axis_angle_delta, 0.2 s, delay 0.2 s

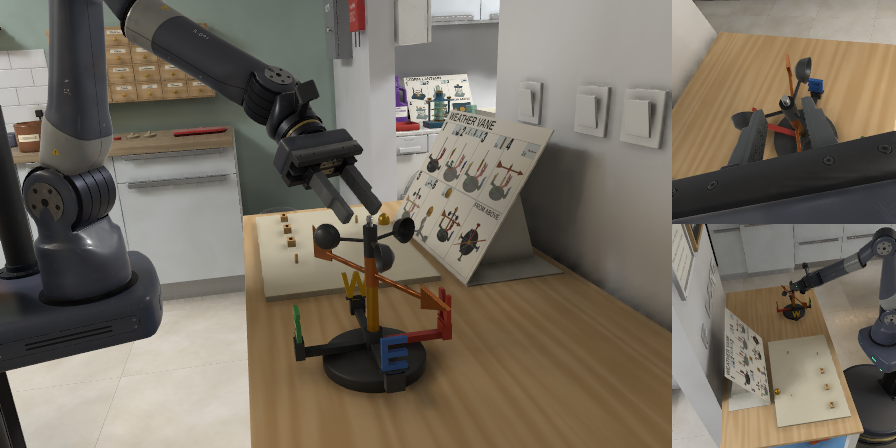R 411 -393 214, 23 -76 -61, -96 -29 0, 39. Base. Camera 133 -980 399, 37 88 -30, 91 -40 -5

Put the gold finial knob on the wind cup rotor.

position: 3.9 8.9 -0.1; rotation: 0.37 0.50 0.78 13.6; gripper: 4.4
base: 0.0 0.0 0.0
